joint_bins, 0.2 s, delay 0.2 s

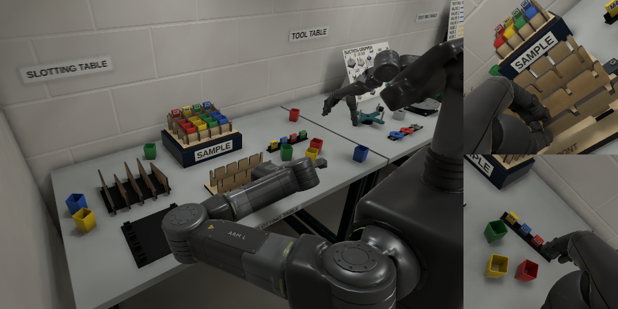R joints 7 112 14 120 95 -61 38, 425 -364 204, 0 0 -100, 100 0 0, 96, tips 15 -12 123, 21 106 124, 4 106 125, -13 107 122, -28 104 102. L joints 81 19 -85 125 24 -100 87, 446 -23 59, 29 -4 -96, -95 13 -29, 0, tips 15 -40 124, 24 -54 125, 5 -54 125, -10 -42 56, -22 -42 51. Torso joints 228. Base. Camera -41 518 634, 65 -55 -53, -65 -76 -1

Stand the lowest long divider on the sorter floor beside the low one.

128 128 128 128 128 128 128 255 128 128 128 128 128 128 128 128 128 128 128 128 128 128 128 126 130 127 128 125 132 128 0 128 128 128 128 128 128 128 128 128 128 128 128 128 128 128 128 128 128 128
